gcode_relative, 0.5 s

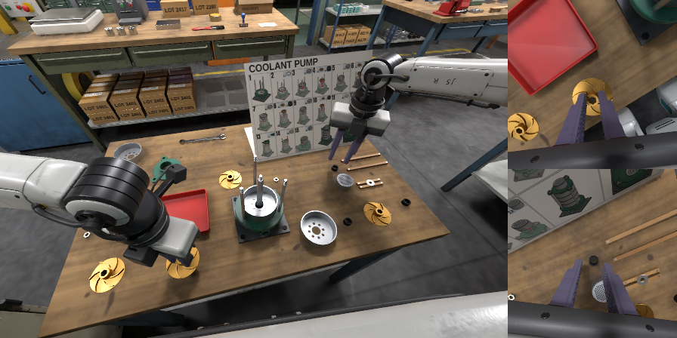R 522 -322 58, 0 0 -100, -46 -89 0, 36. L 281 131 58, 0 0 -100, -35 -94 0, 21. Base. Head -7 50. Camera 146 -9 496, 63 -8 -77, -12 -99 0

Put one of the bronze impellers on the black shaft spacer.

T2 G91 G1 X14.0 Y-18.5 Z73.5 A-0.1 B0.2 C6.3 S19.5
